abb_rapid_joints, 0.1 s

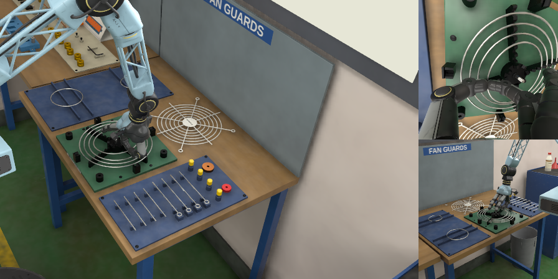R joints 28 47 19 119 0 20 -106, 597 -40 43, -1 25 -97, -3 97 25, 0, tips 0 -12 157, 30 115 164, 0 6 160, -30 116 165. Torso joints 637. Camera -142 -1101 1164, 57 53 -63, 74 -67 11
MoveAbsJ [27.5,46.9,19.1,119.2,0.4,19.7,-105.6], vmax, fine, tool0;
g_MoveTo 0.0;
Set_thumb [0.0,-11.8,157.5];
Set_index [30.3,115.2,164.2];
Set_middle [0.0,6.5,160.0];
Set_ring [-30.3,115.6,164.6];
Set_torso [637.3];

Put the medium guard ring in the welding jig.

MoveAbsJ [27.5,47.9,18.8,118.9,0.1,19.0,-105.7], vmax, fine, tool0;
Set_thumb [0.0,-9.7,156.5];
Set_index [30.3,115.3,164.0];
Set_middle [0.0,1.3,156.2];
Set_ring [-30.3,116.6,163.6];
